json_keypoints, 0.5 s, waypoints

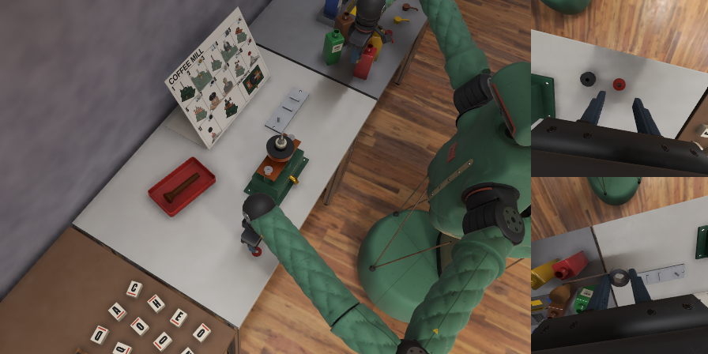R 509 -302 242, 0 0 -100, 38 93 0, 33. L 739 356 91, 0 0 -100, 38 93 0, 48. Camera 690 898 1384, 4 -51 -86, -99 -15 4
{"right": {"points": [508.9, -301.8, 362.2, 498.8, -326.5, 242.2, 518.9, -276.9, 242.2]}, "left": {"points": [739.7, 355.9, 211.0, 752.0, 387.6, 91.0, 726.2, 324.5, 91.0]}}

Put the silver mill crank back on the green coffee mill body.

{"right": {"points": [509.1, -301.8, 362.3, 505.2, -311.3, 242.3, 512.8, -292.3, 242.3]}, "left": {"points": [739.5, 355.9, 155.0, 752.2, 387.7, 35.0, 726.5, 324.6, 34.9]}}
